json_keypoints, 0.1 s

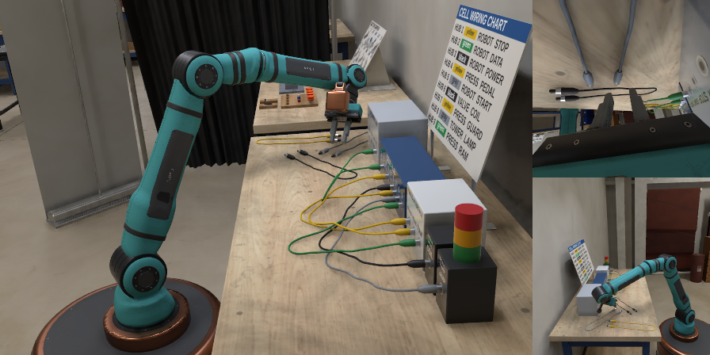R 656 338 52, -21 -68 -71, 96 -29 0, 29. Base. Camera 674 -1350 608, -14 92 -37, 99 12 -8
{"arm": {"points": [681.3, 418.9, 137.1, 632.9, 344.8, 52.5, 679.3, 330.6, 52.3]}, "base": [0.0, 0.0, 0.000]}

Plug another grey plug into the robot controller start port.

{"arm": {"points": [684.5, 415.9, 111.5, 633.4, 343.5, 27.0, 679.3, 327.7, 26.8]}}
